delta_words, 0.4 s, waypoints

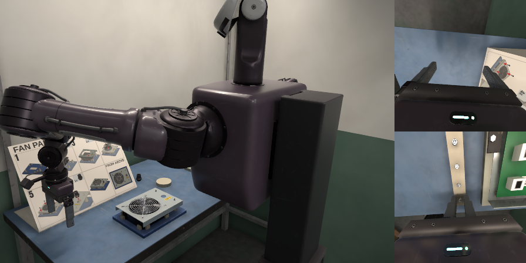R 108 585 1183, 0 100 0, 63 0 77, 16. L -416 540 829, 0 100 0, -77 0 64, 110. Base. Camera 622, 1 29 96, 100 -3 0

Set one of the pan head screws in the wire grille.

R up 2 tipaway 0 close 16 L right 0 tipaway 0 close 40 B500500500
